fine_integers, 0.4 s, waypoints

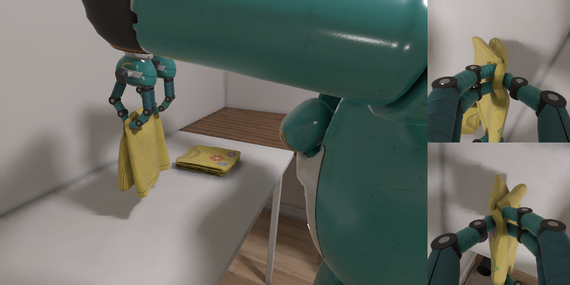R 544 -152 1056, 24 2 -97, -97 -7 -24, 5, tips 0 -10 143, 12 11 145, -12 12 145. L 535 -17 1056, 24 2 -97, 97 8 24, 3, tips 0 10 143, 12 -10 145, -12 -10 145. Base. Camera 202 494 1229, 23 -90 -37, -97 -25 -1
54409,-15198,105571,-21645,20049,-2369,454,0,-1032,14327,1151,1093,14510,-1151,1170,14509,53486,-1729,105558,20109,21796,2692,266,0,1003,14317,1151,-995,14453,-1151,-951,14464,0,0,0

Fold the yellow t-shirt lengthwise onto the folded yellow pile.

54408,-15205,105586,-21625,20060,-2368,0,0,720,13419,1152,-340,13898,-1151,-296,13882,53480,-1734,105568,20118,21787,2696,0,0,-675,13483,1151,328,13861,-1152,352,13877,-90,-863,-134
